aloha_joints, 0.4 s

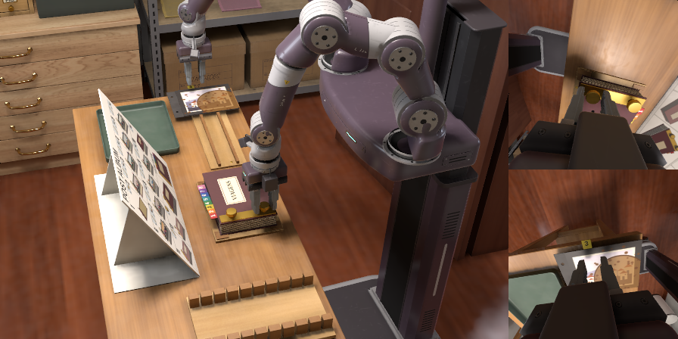R joints 46 45 24 77 1 34 46, 376 -514 925, 0 1 -100, -100 5 0, 28. L joints -19 23 39 101 -1 17 110, 370 83 932, -1 1 -100, 100 2 -1, 33. Torso joints 794. Base. Camera 842 1343 2129, -26 -73 -63, -95 32 2
[-0.327, 0.406, 0.682, 1.771, -0.009, 0.293, 1.929, 0.35, 0.803, 0.783, 0.419, 1.348, 0.010, 0.596, 0.806, 0.30, 0.794, 0.000, 0.000, 0.000]

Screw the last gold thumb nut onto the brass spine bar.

[-0.325, 0.397, 0.689, 1.775, -0.002, 0.285, 2.805, 0.35, 0.803, 0.783, 0.419, 1.348, 0.010, 0.596, 0.806, 0.30, 0.794, 0.000, 0.000, 0.000]
